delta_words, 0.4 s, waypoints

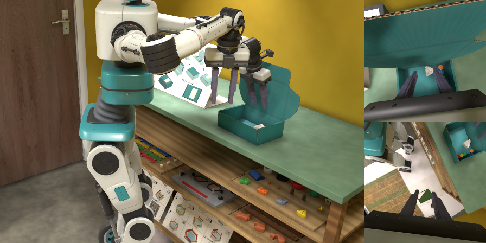R 146 462 1249, -1 100 9, 100 0 10, 43. L 342 603 1601, 27 94 20, 61 -1 -80, 53. Base. Camera 722, 2 40 92, 100 -4 0

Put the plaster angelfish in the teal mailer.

R away 1 tipaway 0 L left 108 up 33 away 98 tipnear 3 cw 4 tipleft 6
